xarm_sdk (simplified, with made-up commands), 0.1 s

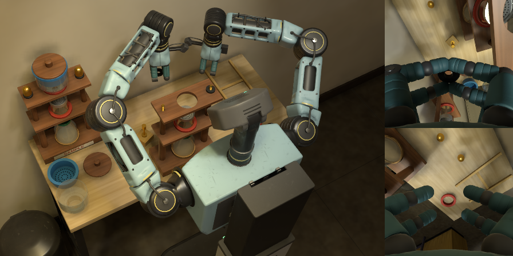R 468 -167 261, 0 0 -100, 76 -65 0, 33, tips 19 -25 109, 19 25 109, -19 25 109, -19 -25 110. L 461 33 348, 0 -1 -100, -94 35 0, 0, tips 19 5 109, 19 -6 109, -19 -6 109, -19 6 108. Camera -500 546 1671, 46 -32 -83, -50 -87 6
right.set_servo_cartesian([467.8, -167.4, 260.6, 179.9, 0.0, 49.8])
right.set_gripper_position(252)
right.move_thumb(18.5, -24.7, 109.3)
right.move_index(18.6, 24.6, 109.5)
right.move_middle(-18.6, 24.6, 109.4)
right.move_ring(-18.6, -24.9, 109.6)
left.set_servo_cartesian([460.8, 33.2, 347.6, -179.8, -0.4, -110.4])
left.set_gripper_position(0)
left.move_thumb(18.6, 5.1, 108.7)
left.move_index(18.6, -6.4, 108.7)
left.move_middle(-18.6, -5.7, 108.8)
left.move_ring(-18.6, 6.0, 108.3)

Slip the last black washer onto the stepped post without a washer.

right.set_servo_cartesian([468.0, -167.3, 260.4, 179.8, 0.0, 49.9])
right.set_gripper_position(250)
right.move_thumb(18.5, -24.7, 109.2)
right.move_index(18.6, 24.8, 109.6)
right.move_middle(-18.6, 24.6, 108.9)
right.move_ring(-18.6, -24.9, 109.5)
left.set_servo_cartesian([419.1, 47.3, 385.1, -180.6, -0.1, -118.4])
left.move_thumb(18.6, -0.5, 104.7)
left.move_index(18.6, 1.8, 102.5)
left.move_middle(-18.6, 2.7, 102.0)
left.move_ring(-18.6, -1.9, 102.3)
